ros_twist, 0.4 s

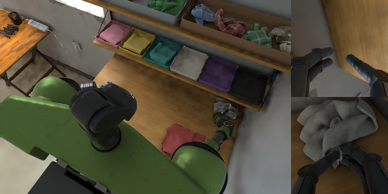R 716 -373 786, 67 -18 -72, -28 -96 -2, 0, tips 0 -8 147, 12 10 148, -12 6 147. L 449 369 972, 80 -17 -57, -49 34 -80, 24, tips 0 21 145, 12 -20 146, -12 -20 147. Base. Camera -46 -136 2017, 45 22 -86, 46 -89 1

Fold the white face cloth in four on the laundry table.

right_twist: {linear: {x: -0.002, y: 0.008, z: 0.056}, angular: {x: -0.03, y: -0.03, z: 0.03}}
right_gripper: {position: 0.000}
right_thumb: {thumb_x: 0.000, thumb_y: 0.006, thumb_z: -0.003}
right_index: {index_x: 0.000, index_y: -0.005, index_z: -0.003}
right_middle: {middle_x: 0.000, middle_y: -0.003, middle_z: -0.003}
left_twist: {linear: {x: 0.000, y: 0.000, z: 0.000}, angular: {x: 0.00, y: 0.00, z: 0.00}}
left_gripper: {position: 0.025}
left_thumb: {thumb_x: 0.000, thumb_y: 0.000, thumb_z: 0.000}
left_index: {index_x: 0.000, index_y: 0.000, index_z: 0.000}
left_middle: {middle_x: 0.000, middle_y: 0.000, middle_z: 0.000}
cmd_vel: {linear: {x: 0.000, y: 0.000}, angular: {z: 0.000}}
